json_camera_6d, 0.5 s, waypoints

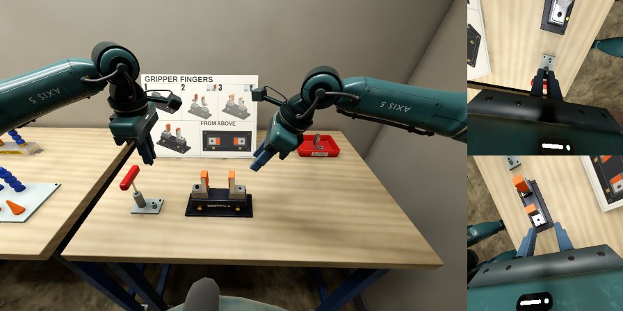R 58 10 465, -45 62 65, 23 -62 75, 38. L -203 3 459, 0 77 63, -3 63 -77, 9. Base. Head -8 39. Camera 469, 0 -78 -63
{"right": {"position": [0.058, 0.010, 0.465], "rotation": [-0.864, -0.484, -0.135, 0.231, -0.621, 0.749], "gripper": 0.038}, "left": {"position": [-0.203, 0.003, 0.459], "rotation": [1.000, 0.019, -0.017, -0.025, 0.632, -0.775], "gripper": 0.009}, "base": [0.000, 0.000, 0.000], "head": [-0.132, 0.681]}

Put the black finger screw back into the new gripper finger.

{"right": {"position": [0.145, -0.013, 0.492], "rotation": [-0.629, -0.763, 0.152, 0.694, -0.462, 0.552], "gripper": 0.038}, "left": {"position": [-0.093, 0.006, 0.453], "rotation": [1.000, 0.019, -0.018, -0.026, 0.632, -0.774], "gripper": 0.000}, "base": [0.000, 0.000, 0.000], "head": [-0.134, 0.679]}
